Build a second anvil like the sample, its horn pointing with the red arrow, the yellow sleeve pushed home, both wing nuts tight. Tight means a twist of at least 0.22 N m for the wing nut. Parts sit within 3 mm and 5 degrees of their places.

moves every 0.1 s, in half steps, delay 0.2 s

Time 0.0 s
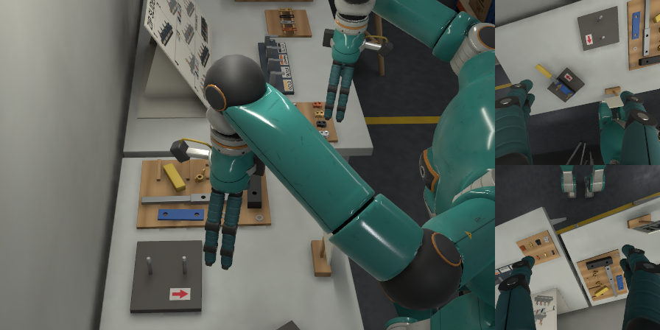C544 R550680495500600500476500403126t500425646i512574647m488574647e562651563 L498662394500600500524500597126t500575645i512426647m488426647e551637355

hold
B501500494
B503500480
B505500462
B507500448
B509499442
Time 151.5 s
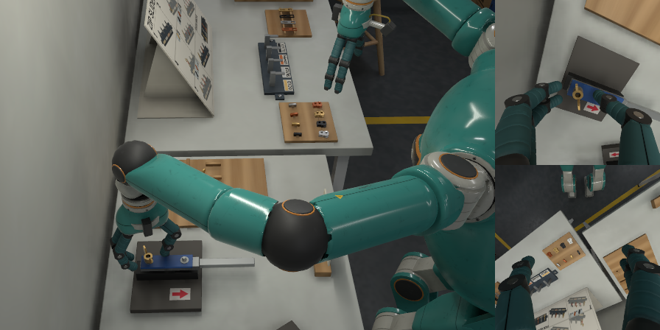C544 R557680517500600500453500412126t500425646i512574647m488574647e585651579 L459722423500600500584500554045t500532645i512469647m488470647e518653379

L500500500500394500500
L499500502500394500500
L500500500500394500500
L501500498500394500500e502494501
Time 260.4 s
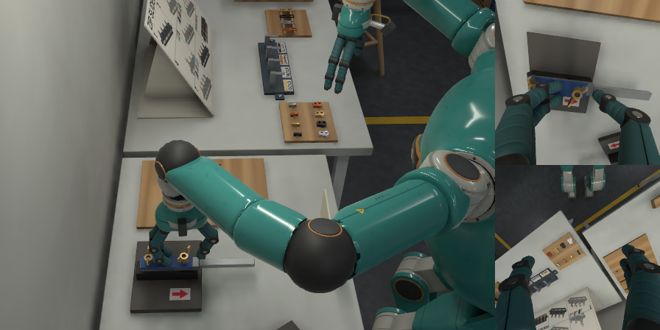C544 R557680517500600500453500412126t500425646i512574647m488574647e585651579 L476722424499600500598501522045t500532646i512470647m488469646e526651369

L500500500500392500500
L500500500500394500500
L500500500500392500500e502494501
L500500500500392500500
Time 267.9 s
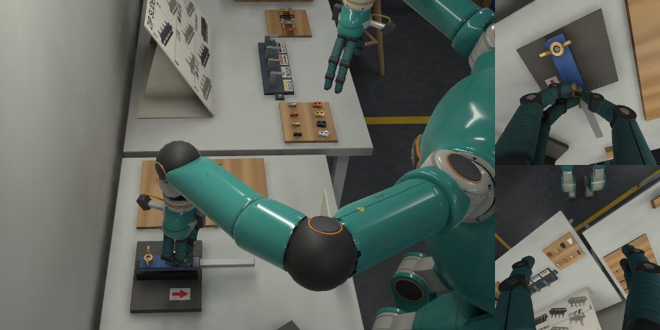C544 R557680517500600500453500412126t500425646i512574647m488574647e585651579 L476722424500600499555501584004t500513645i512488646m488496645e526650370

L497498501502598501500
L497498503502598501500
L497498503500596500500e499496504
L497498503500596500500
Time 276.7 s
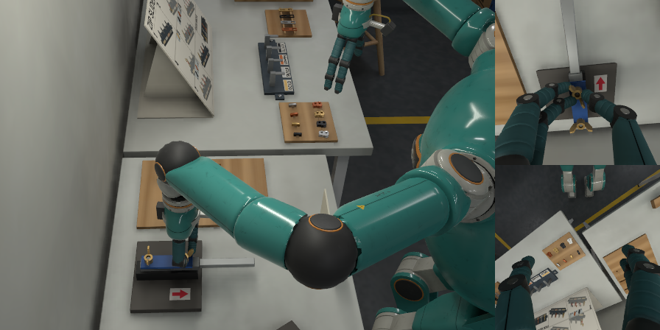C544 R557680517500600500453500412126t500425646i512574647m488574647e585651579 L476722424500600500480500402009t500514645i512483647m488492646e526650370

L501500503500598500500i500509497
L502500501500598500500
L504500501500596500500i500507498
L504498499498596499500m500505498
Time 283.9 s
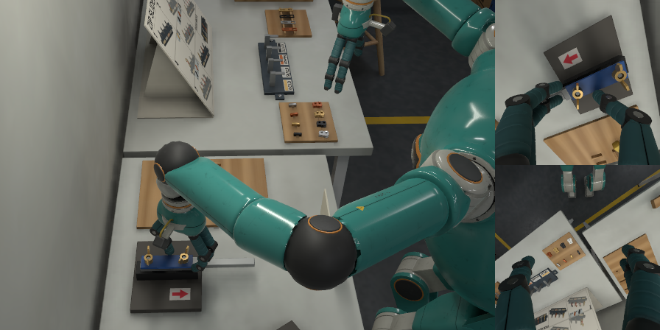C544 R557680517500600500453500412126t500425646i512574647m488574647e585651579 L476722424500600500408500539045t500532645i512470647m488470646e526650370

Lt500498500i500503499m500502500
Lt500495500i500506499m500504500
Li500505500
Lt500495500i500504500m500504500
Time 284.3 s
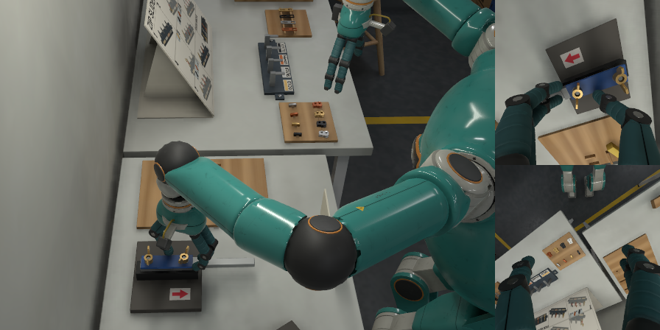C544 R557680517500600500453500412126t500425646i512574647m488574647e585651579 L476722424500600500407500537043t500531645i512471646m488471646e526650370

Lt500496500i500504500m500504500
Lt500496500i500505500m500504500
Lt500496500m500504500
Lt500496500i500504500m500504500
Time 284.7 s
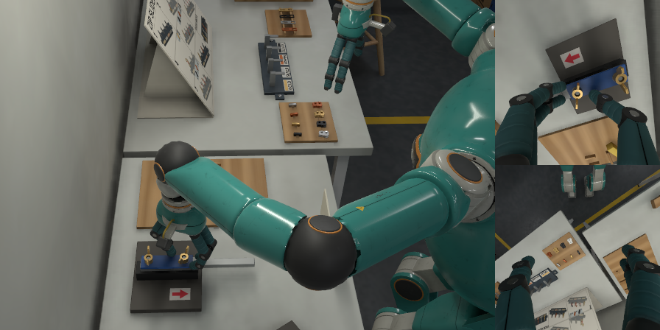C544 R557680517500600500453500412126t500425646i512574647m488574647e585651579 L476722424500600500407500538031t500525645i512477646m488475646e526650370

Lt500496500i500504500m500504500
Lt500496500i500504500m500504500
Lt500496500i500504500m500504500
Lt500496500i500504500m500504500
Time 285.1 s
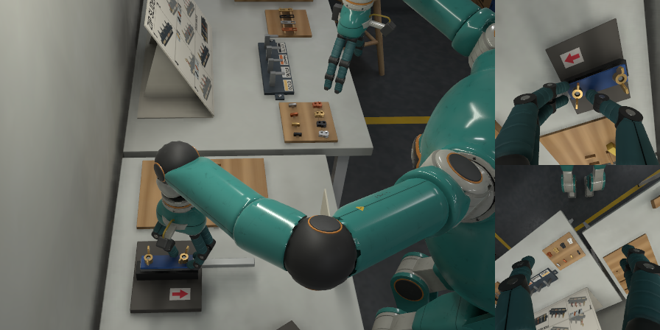C544 R557680517500600500453500412126t500425646i512574647m488574647e585651579 L476722424500600500407500538023t500520645i512481646m488479646e526650370

Lt500496500i500504500m500504500
Lt500496500i500504500m500504500
Lt500501500i500504500m500504500
Li500505500m500504500
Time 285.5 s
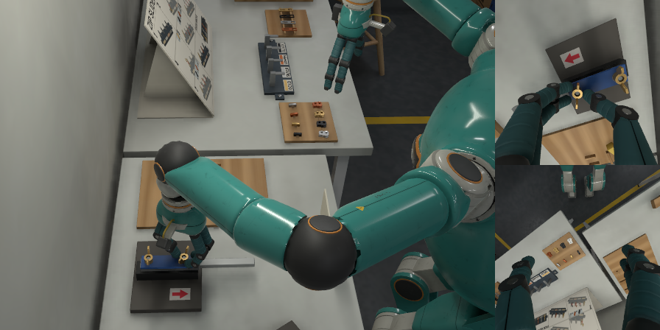C544 R557680517500600500453500412126t500425646i512574647m488574647e585651579 L476722424500600500407500538014t500516645i512486646m488484646e526650370

Li500505500m500504500
Li500505500m500504500
Li500499500m500504500
Lm500504500
Lt500499500i500503499m500501500
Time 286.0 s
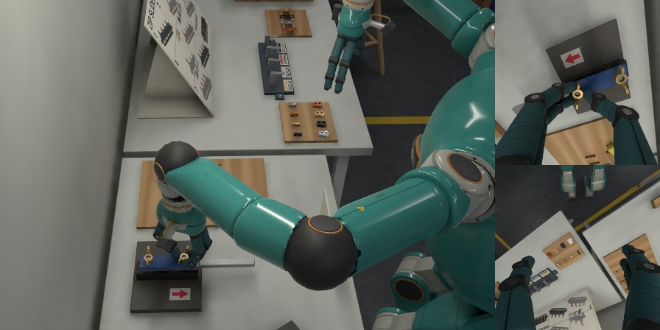C544 R557680517500600500453500412126t500425646i512574647m488574647e585651579 L476722424500600500407500538009t500517645i512490647m488491647e526650370

Lt500491497i500509497m500506497
Lt500488495i500511496m500508496
hold
L500500500500504500500t500488495i500511496m500509496
L500500500500536500500t500486494i500513494m500511495
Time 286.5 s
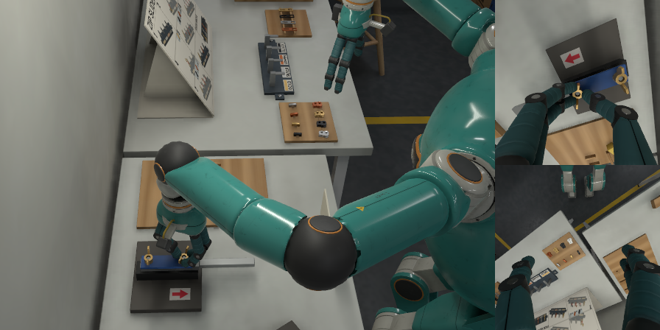C544 R557680517500600500453500412126t500425646i512574647m488574647e585651579 L476722424500600500407500538005t500515645i512492646m488492646e526650370

L500500500500578500500
L500498500500600500500i500514494e499496502
L500498500500604500500
L499498502500604500500
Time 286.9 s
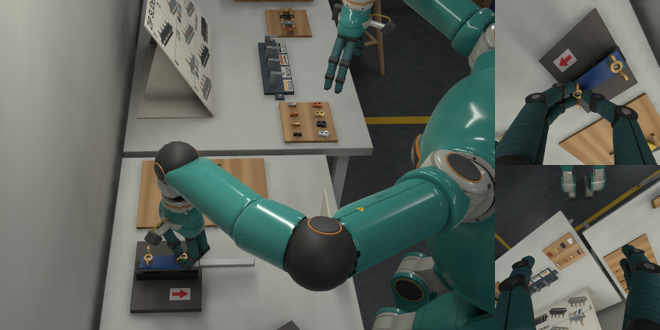C544 R557680517500600500453500412126t500425646i512574647m488574647e585651579 L476722424500600500429500570005t500514645i512492646m488493646e525651370

L499498502500602500500
L499498502500570500500
L500498500500528500500t500485493i500515493m500511495
Lt500483492i500517492m500512494
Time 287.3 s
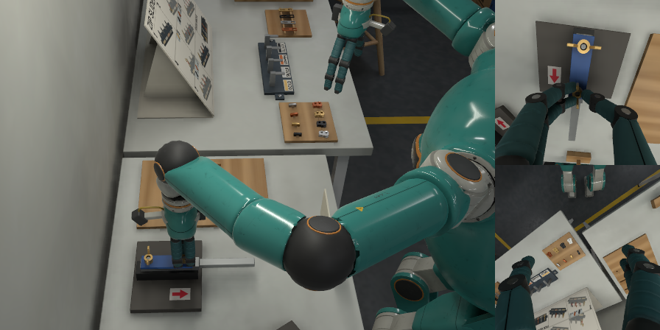C544 R557680517500600500453500412126t500425646i512574647m488574647e585651579 L476722424500600499500501600004t500514645i512492647m488493646e525651370

Lt500486494i500514493m500510496
L499498502500502500500
L499498502500536500500
L500498500500574500500t500485494i500515493m500511495e502496501
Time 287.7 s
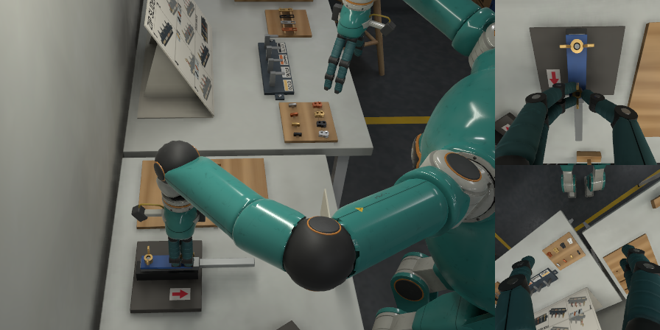C544 R557680517500600500453500412126t500425646i512574647m488574647e585651579 L476722424500600499503501600004t500514645i512492647m488493646e525651370

L500500500500562500500t500483492i500517492m500513494
L499500502500526500500t500486494i500515493m500510495
Lt500485493i500516492
Lt500483492i500517491m500512494
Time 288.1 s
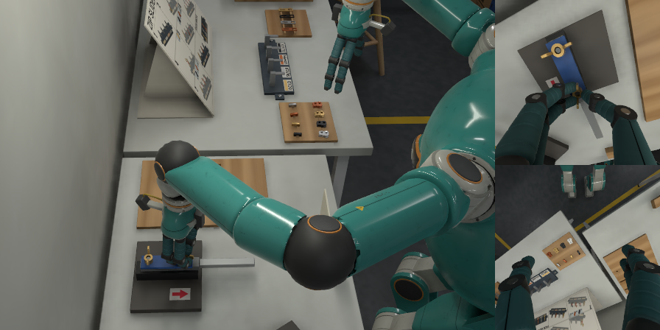C544 R557680517500600500453500412126t500425646i512574647m488574647e585651579 L476722424500600499540501591004t500514645i512492647m488493646e525650370

L499498502500504500500t500480490i500520490m500515493
L500498500500536500500
L500500500502574501500t500480490
L500500500500564500500
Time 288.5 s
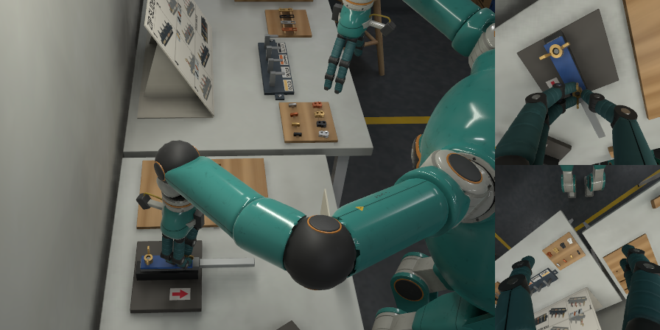C544 R557680517500600500453500412126t500425646i512574647m488574647e585651579 L476722424500600499545501589004t500514645i512492647m488493646e525650370

L499498502500528500500
Lt500482491i500520490m500511494
Lt500480490i500521489m500513493
L499500502500502500500
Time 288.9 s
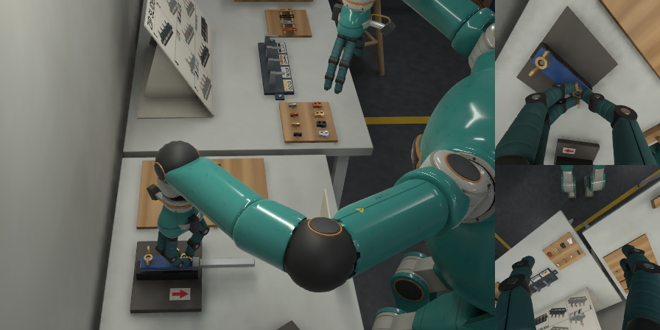C544 R557680517500600500453500412126t500425646i512574647m488574647e585651579 L476722424500600500574500568003t500514644i512492647m488494646e525651370

L499500502500536500500i500522489
L499500502500574500500
L499500502500562500500
L499500502500528500500
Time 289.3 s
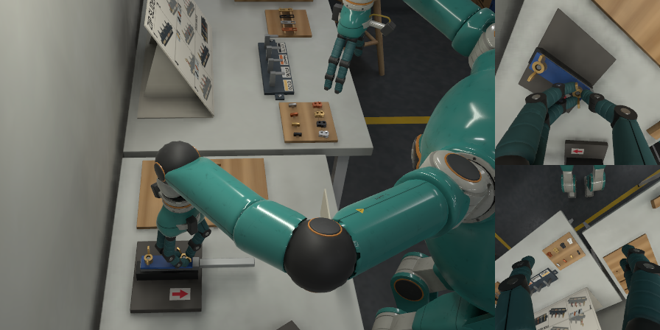C544 R557680517500600500453500412126t500425646i512574647m488574647e585651579 L476722424500600500585500552003t500514644i512492647m488495646e525651370

hold
L501500503
Li500523488m500511495
L501500503500518500500e498492506
L499500502500540500500
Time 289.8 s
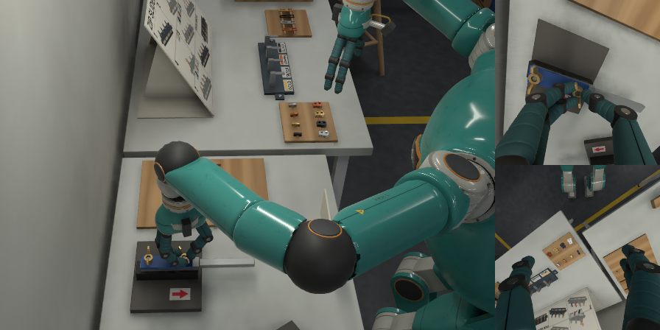C544 R557680517500600500453500412126t500425646i512574647m488574647e585651579 L476722424500600500594500534003t500513644i512491647m488495645e526651369

L499500502500534500500
L501500503500514500500
Lt500481491i500524487
hold
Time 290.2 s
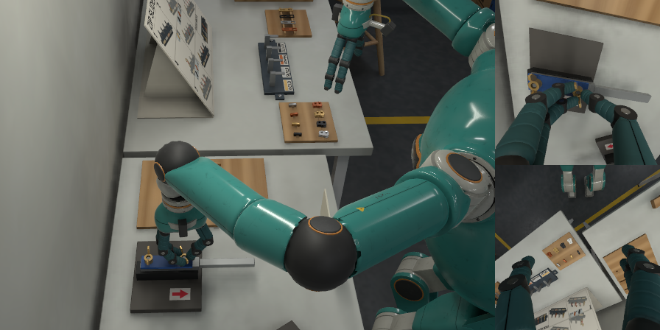C544 R557680517500600500453500412126t500425646i512574647m488574647e585651579 L476722423500600500599500515002t500513644i512491647m488496645e526650370

L501504503500502500500t500486493i500521489m500512493
L501504503500520500500
L501504503500540500500
L501504503500534500500
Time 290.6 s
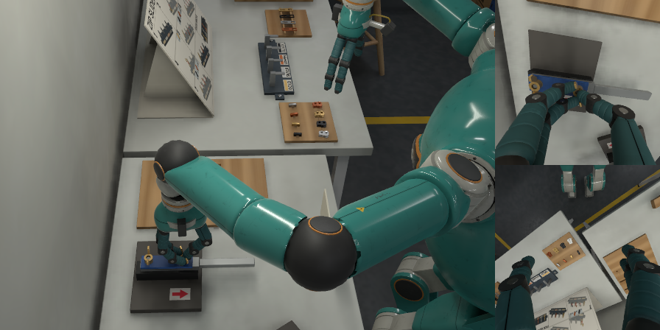C544 R557680517500600500453500412126t500425646i512574647m488574647e585651579 L475722423500600500599500511000t500508642i512491648m488497645e525650370

Lm500509495
hold
hold
L504504501500524500500
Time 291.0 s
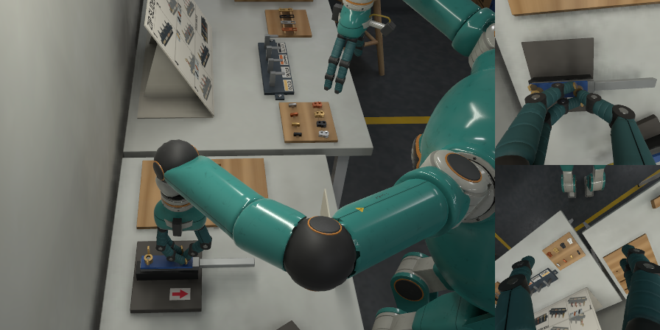C544 R557680517500600500453500412126t500425646i512574647m488574647e585651579 L475722424500600500600500493000t500508642i512490648m488499644e525651370

L504506501500544500500
L504506501500532500500
hold
L502506501500504500500
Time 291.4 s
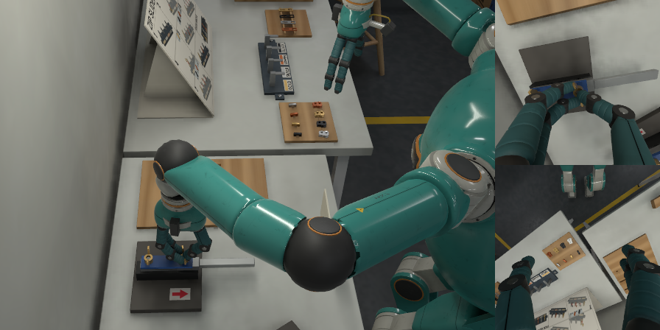C544 R557680517500600500453500412126t500425646i512574647m488574647e585651579 L475722424500600500597500475000t500508642i512489648m488499644e525651370

hold
Li500524488m500508496
hold
hold
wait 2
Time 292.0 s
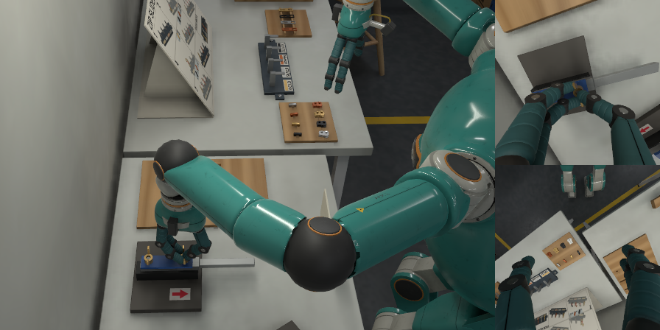C544 R557680517500600500453500412126t500425646i512574647m488574647e585651579 L475722424500600500596500473000t500508642i512489648m488499644e525651370

hold
L504504501500520500500
L503504503500536500500
L501504503500528500500
Lm500507497
hold
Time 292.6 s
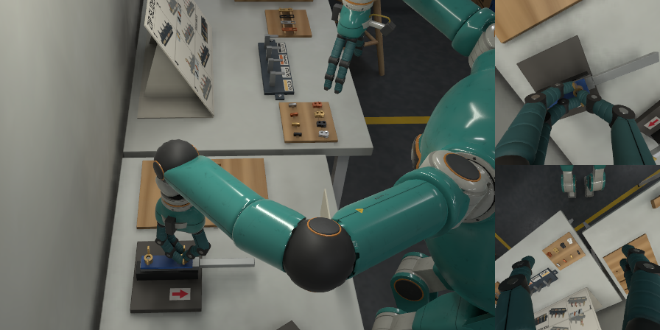C544 R557680517500600500453500412126t500425646i512574647m488574647e585651579 L475722424500600500591500457000t500508642i512489648m488499643e525651370

L504506501
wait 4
Lt500484492m500505497
hold
L504506501500504500500
L504506501500516500500
L504506501500530500500
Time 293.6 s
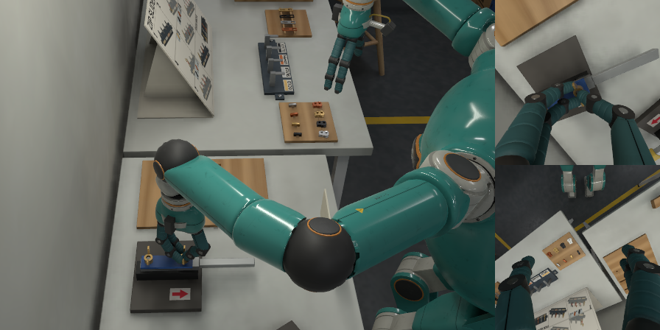C544 R557680517500600500453500412126t500425646i512574647m488574647e585651579 L475722424500600500590500457000t500508642i512489648m488499644e525651370

L504506501500524500500
hold
Li500526487m500505498
hold
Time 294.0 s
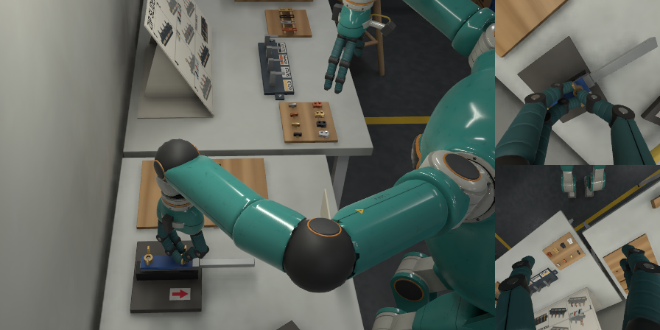C544 R557680517500600500453500412126t500425646i512574647m488574647e585651579 L475722424499600499584500445000t500508642i512489648m488499644e525651370

Lt500487494i500521490m500504499
L504504501503496499500t500495498i500508497m500501499
L504502501503488499500t500501500i500499500m500499500
L503502503500490500500t500502500i500498500m500498500
Lt500504500i500497500m500497500
Lt500505500i500496499m500495500
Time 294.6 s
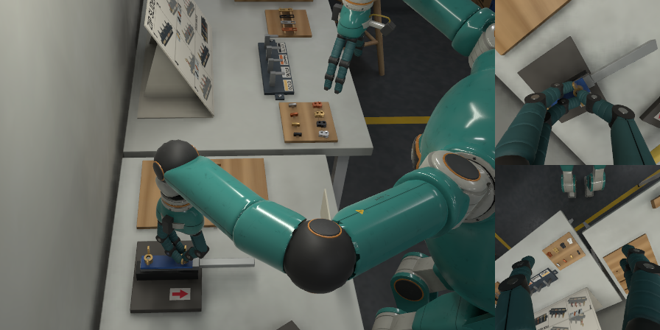C544 R557680517500600500453500412126t500425646i512574647m488574647e585651579 L475721424500600500587500450000t500508642i512487649m488498644e525651369

Lt500515502i500488498m500484501
Lt500521503m500479502
Lt500519503i500492499m500474503
L500500500500498500500t500505502i500497500m500488502
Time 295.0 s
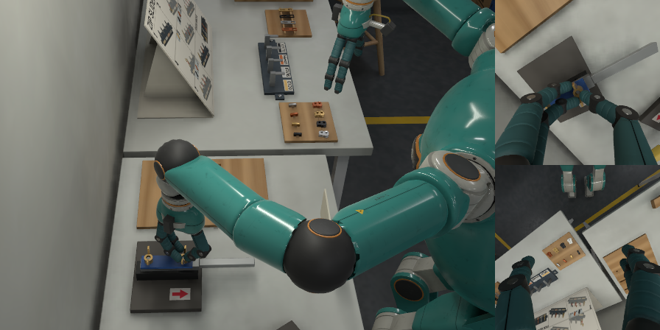C544 R557680517500600500453500412126t500425646i512574647m488574647e585651579 L476722424500600500587500450015t500518643i512480647m488490644e525651370

L501500498t500497501m500497501
Li500501500m500502501
Lt500497500
hold
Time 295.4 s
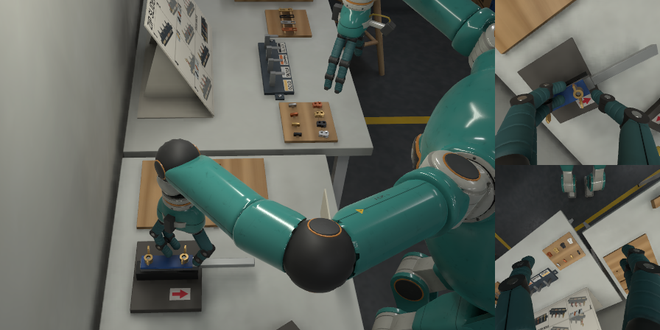C544 R557680517500600500453500412126t500425646i512574647m488574647e585651579 L476722424500600500587500451036t500528645i512475647m488474646e525651369

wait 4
L500502500
hold
hold
hold
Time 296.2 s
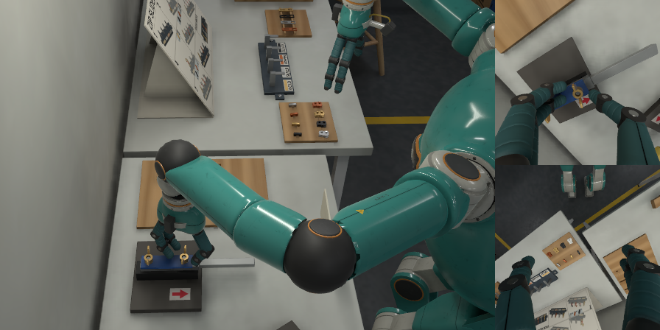C544 R557680517500600500453500412126t500425646i512574647m488574647e585651579 L476722424500600500587500451032t500525645i512476647m488476647e525651369

L501482498500496500500
L502462501500490500500t500501500i500498500m500499500
L500446517500478500500
L498442535500470500500t500502500m500498500e487478525
L494460553500468500500
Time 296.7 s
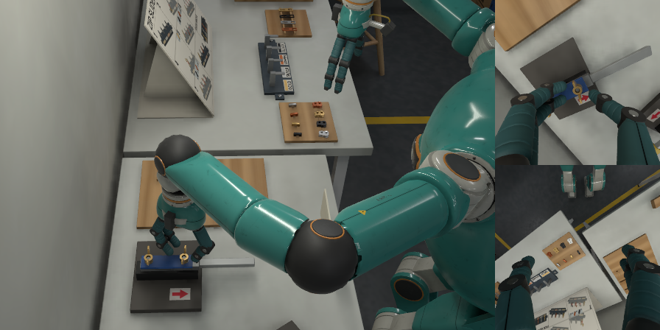C544 R557680517500600500453500412126t500425646i512574647m488574647e585651579 L476716424500600500590500456033t500526645i512475647m488475647e526650370

L494484566500466500500i500499500
L490498573500466500500t500501500
L485504575500466500500m500499500
L484506577500466500500
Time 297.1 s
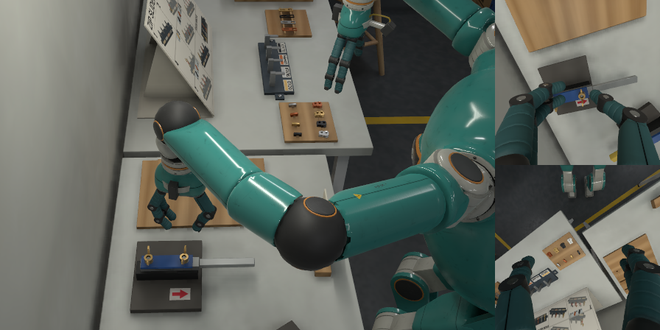C544 R557680517500600500453500412126t500425646i512574647m488574647e585651579 L475709437499600500598501480036t500527645i512474647m488474647e520646380

L485506580500466500500t500501500i500499500e471486572
L484504583500466500500
L483504587500468500500t500501500m500499500
L483510587502468501500
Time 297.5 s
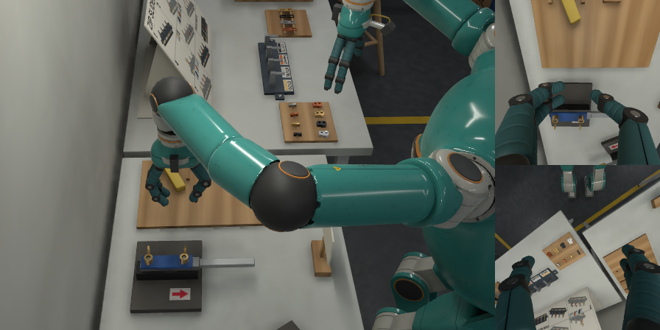C544 R557680517500600500453500412126t500425646i512574647m488574647e585651579 L472710452500600500600500503037t500528645i512473647m488473647e514644391

L481512586501468503500
L485522581502470501500
L489532576500474500500
L492540561499480502500
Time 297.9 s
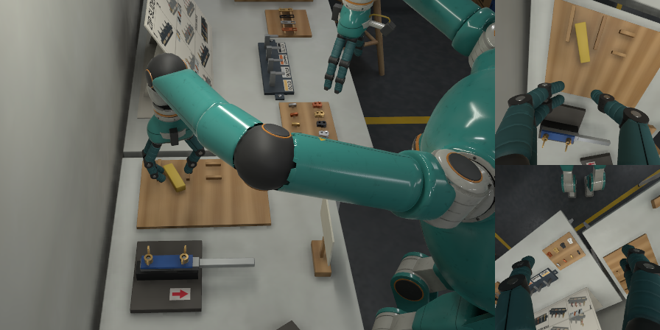C544 R557680517500600500453500412126t500425646i512574647m488574647e585651579 L467712474500600500595500531039t500529646i512473647m488472647e508646414

L495544545501484503500e495516545
L495536528502490501500
L498524518500494500500
L499514508
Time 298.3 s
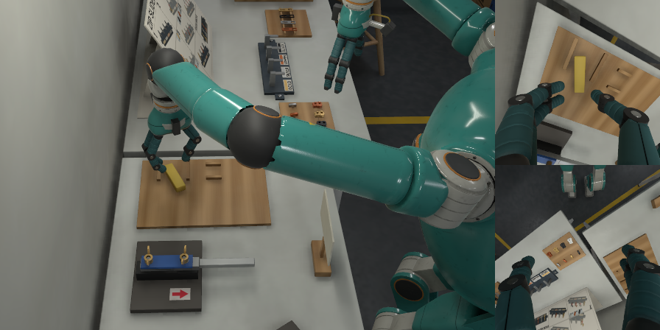C544 R557680517500600500453500412126t500425646i512574647m488574647e585651579 L465721486500600500590500545039t500529646i512473647m488472647e507650426

L499504502
hold
hold
hold
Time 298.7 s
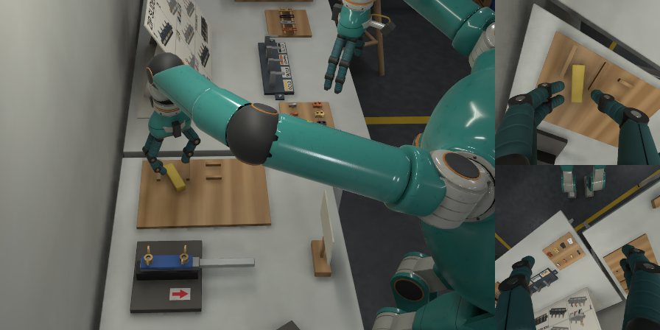C544 R557680517500600500453500412126t500425646i512574647m488574647e585651579 L465724488500600499589500546039t500529646i512473647m488472647e506651427

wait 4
L501506498t500499500m500501500
L499512497t500497500i500503500m500503500
L499518497t500495499i500505499m500504499
L501522498t500497500i500504500m500503500
L503526499t500496499i500504499m500504499
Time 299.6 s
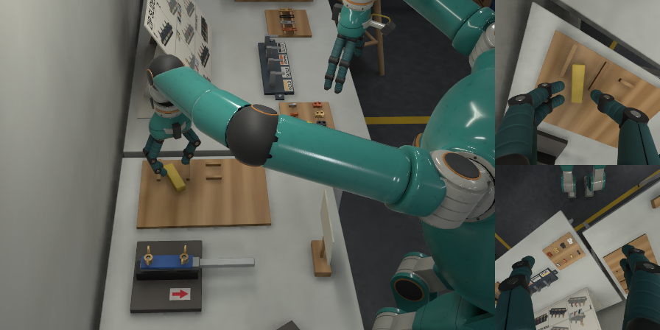C544 R557680517500600500453500412126t500425646i512574647m488574647e585651579 L465725487500600499589500546036t500527645i512474647m488474647e506652427

L501526498t500491497i500507498m500508498
L500522500t500499500i500502500m500501500
L500518500t500496499i500504499m500503499
L500514500t500503502i500498501m500498501
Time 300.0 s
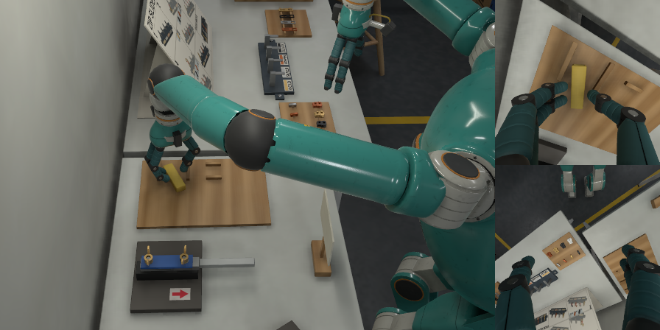C544 R557680517500600500453500412126t500425646i512574647m488574647e585651579 L465731487500600499589500546022t500520644i512480646m488480645e506654427

L500510500
hold
hold
Lt500503501i500498500
